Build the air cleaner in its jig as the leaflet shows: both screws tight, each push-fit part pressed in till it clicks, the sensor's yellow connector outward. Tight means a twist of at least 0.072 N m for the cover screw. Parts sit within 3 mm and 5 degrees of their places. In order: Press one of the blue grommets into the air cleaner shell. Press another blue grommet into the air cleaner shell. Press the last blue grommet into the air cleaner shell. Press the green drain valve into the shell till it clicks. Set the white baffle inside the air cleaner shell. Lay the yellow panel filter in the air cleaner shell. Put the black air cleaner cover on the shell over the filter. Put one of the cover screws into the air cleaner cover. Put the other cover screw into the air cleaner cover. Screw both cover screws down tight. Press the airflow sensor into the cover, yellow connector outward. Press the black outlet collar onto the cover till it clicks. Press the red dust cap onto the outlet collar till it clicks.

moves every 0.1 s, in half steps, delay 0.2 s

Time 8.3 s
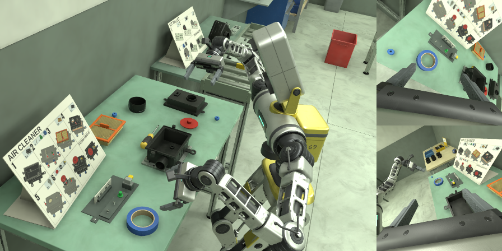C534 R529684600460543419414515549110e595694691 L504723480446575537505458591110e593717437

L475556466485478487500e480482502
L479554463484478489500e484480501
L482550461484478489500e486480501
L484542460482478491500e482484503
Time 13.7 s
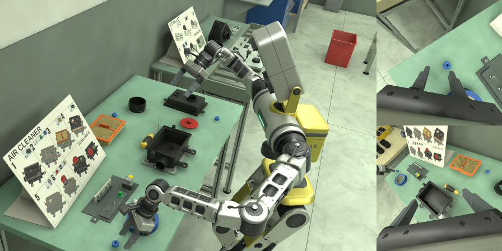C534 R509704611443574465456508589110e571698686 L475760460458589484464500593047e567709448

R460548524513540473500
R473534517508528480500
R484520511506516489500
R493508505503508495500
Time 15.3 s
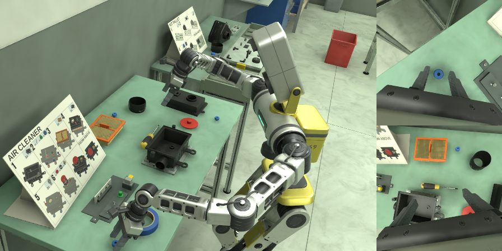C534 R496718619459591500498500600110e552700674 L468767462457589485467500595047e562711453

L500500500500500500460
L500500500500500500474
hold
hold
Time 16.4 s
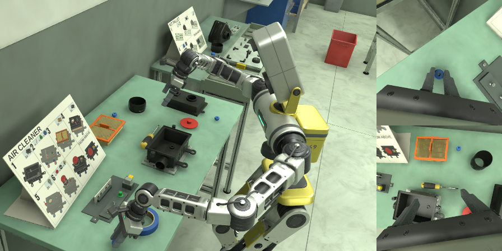C534 R497720618459591499496500600086e552701675 L468765462457589485468500595021e562711453

R523574473500470500460 L538452562500516500500
R521582473500468500468e526516517 L548460580500520498500
R512582479500468500500e523516514 L551468588500522498500
R502572487498472500500 L554470589500522500500
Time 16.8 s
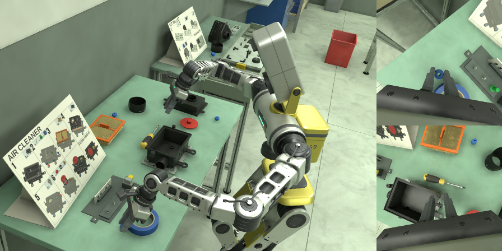C534 R501733613460591491477499597007e556705677 L474756472455589489477500597021e564708450

R498556492498480498500 L554476591502522500500
R498540498500490500500 L557482593502522498500
R498528500 L557486593500524498500e494492503
R500520500500500500500 L557490595500524500500e486492511
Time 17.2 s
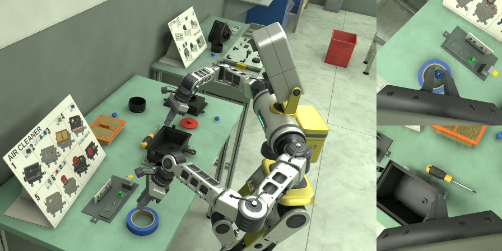C534 R502747610463591484460500592000e560709679 L486749492454589497493500600021e567706448

L555498595500522498500
L553502596502522498500
R502522502 L555500593502522498500
L555500593500524500500
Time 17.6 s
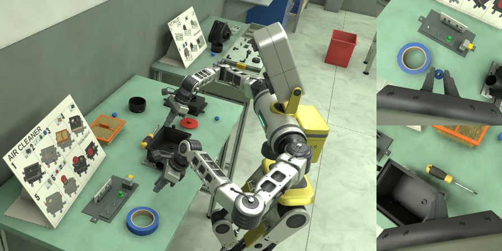C534 R501748610461591483459499591000e561709680 L499748512454589504510500599021e564705450

L555502595500524500500
L555502595500522498500
L555502593500522498500
L555500593500522500500e457496553
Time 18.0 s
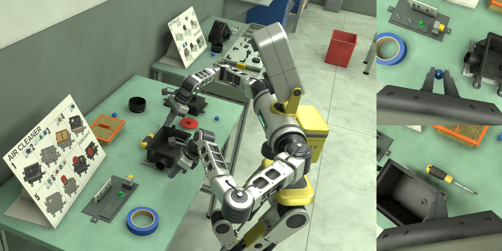C534 R501748610461591483459500591000e561709680 L512748532456589512527500596021e558707456

L555502593500522500500
L550506592500522500500
L532526579500524498500
L512542563502522498500
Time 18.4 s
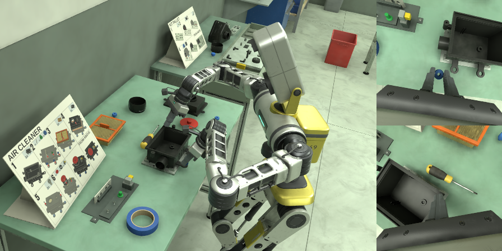C534 R501748610461590483459500591000e561709680 L524748553458589519542501591021e548707469

L497542539502516500500
L491530518500510502500
L493516505500504500500
hold
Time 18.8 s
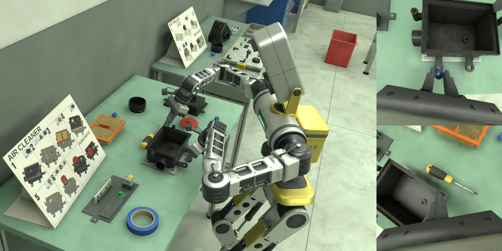C534 R501748610461590483459500591000e561709680 L527755564462589525555500584021e544711479

L496500501
hold
L496502501
L491508506
L483516509
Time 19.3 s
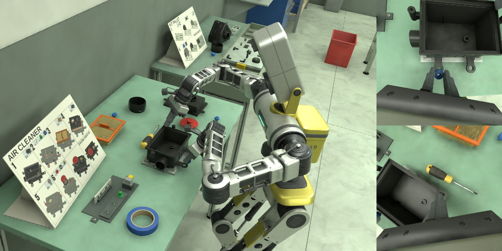C534 R501748610461590483459500591000e561709680 L526756564462589525555500583021e544712479

L483522509
L487524507
L493520503
L496512503
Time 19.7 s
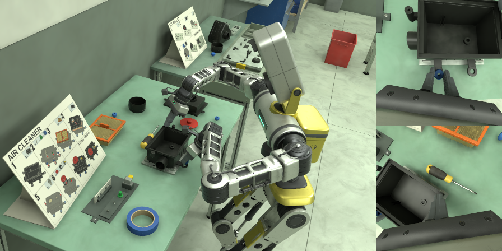C534 R501748610461590483459500591000e561709680 L524759566462589525555500583022e544714480

L498506500
L498504500
hold
hold
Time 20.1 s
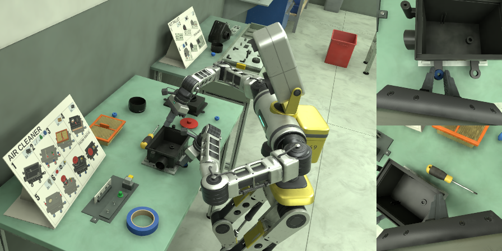C534 R501748610461590483459500591000e561709680 L523762566462589525555500583022e544715480

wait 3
L498502502
hold
hold
L498512502
L498520502
L498528500
L498536500
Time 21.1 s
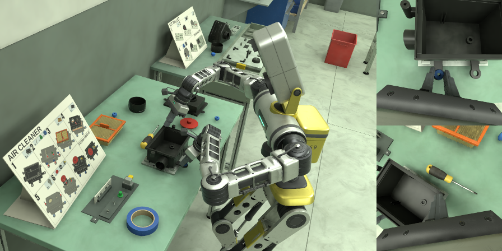C534 R501748610461590483459499591000e561709680 L523762566462589525555500583022e544715480

L498538500
L496532503
L496518503
L498504502
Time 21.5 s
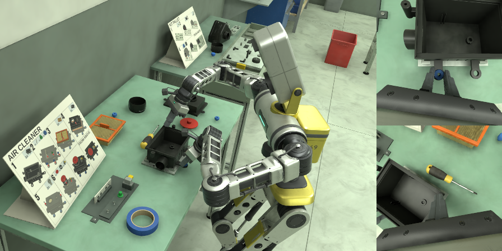C534 R501748610461590483459499591000e561709680 L523763566460588526555500583022e545716480

L498502502
hold
hold
L496500503500500498514
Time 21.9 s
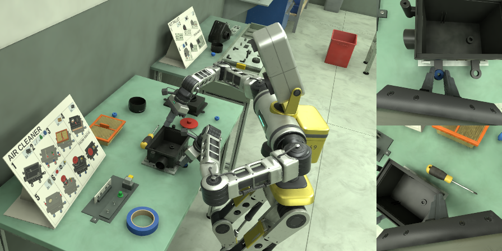C534 R501748610461590483459499591000e561709680 L523763566462589525555500583022e544716480

hold
hold
hold
hold
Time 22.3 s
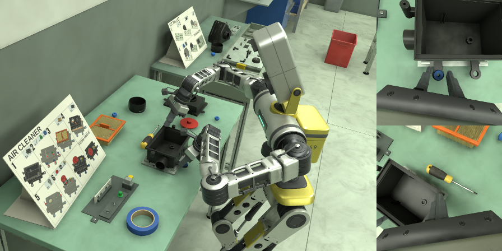C534 R501748610461590483459500591000e561709680 L523762566462589525555500583036e544716481

hold
R502508502 L504492497
R502492502 L506480489
R501462504 L504464467500492500500
R490440512500504500510 L499454441500486500500e515468452
R457464533498514502500 L491454420500480498500e524462436
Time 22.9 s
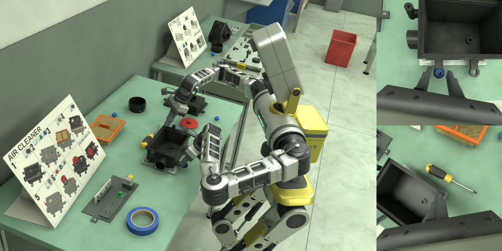C534 R502747611463591483459500591000e561709680 L524759565462589525555500584036e544715480

R425498553497522507518 L485456409500474498500
R409518564497524507500 L482456406500472498500
R407522567499526506508 L482454404498474498500
R407522565500526508500 L481454402498474498500
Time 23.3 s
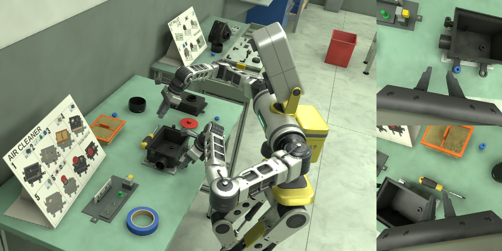C534 R491741619459590487470500595018e560707679 L521749547459589518540500592036e549708467

R407522565500526508509 L482454404500474498503
R407522567500526508500 L483454403500474498500
R407522567500526510508 L483454403500472498500
R409524564502526510500 L483454403499472496500
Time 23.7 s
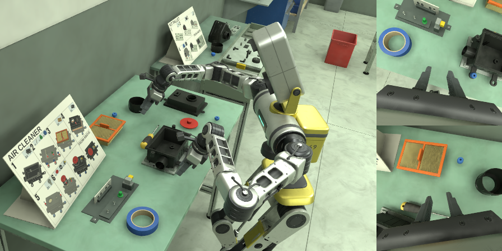C534 R470746634453588494489500599035e556709677 L517739526458590510521499598039e559702454

R410526562502526508503 L483454403499474496500
R418536550502526508500 L483456403500474498500
R432544538502524508500 L483456403498474498500e542476476
R453540521502516508500 L485458411498476498500
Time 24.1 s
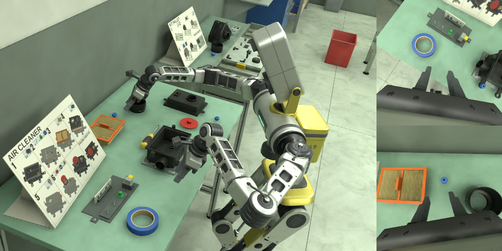C534 R451751647448585504508500600046e549712669 L514728505458591501501499600039e570698445

R473530509501510506500 L487462423500478498500
R488516502 L491472445500484500500
L493484465500490500500
L497494484
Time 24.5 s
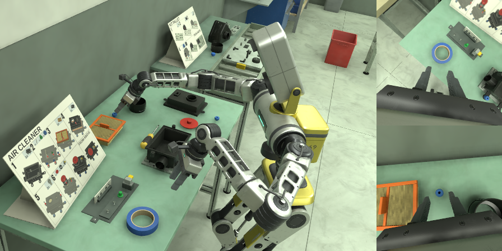C534 R442759652445583510519500598046e543715662 L511720486460591494484500599039e578694440

hold
L500500500
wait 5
L502500502
hold
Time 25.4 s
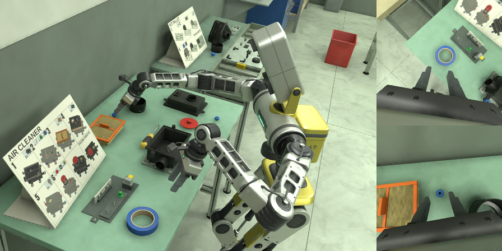C534 R442759651445583511519500598046e543715662 L510718483460591493481500598039e579693440

L500500500
hold
R496504501
R493512503
R486520503
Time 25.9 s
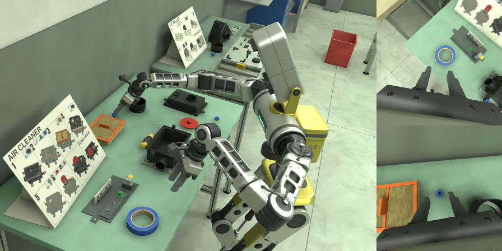C534 R442759652445583511519500598046e543715662 L510718483460591493481500598039e579693440

R480528504500502500500
R480528502
R484524503500500500500
R492514502
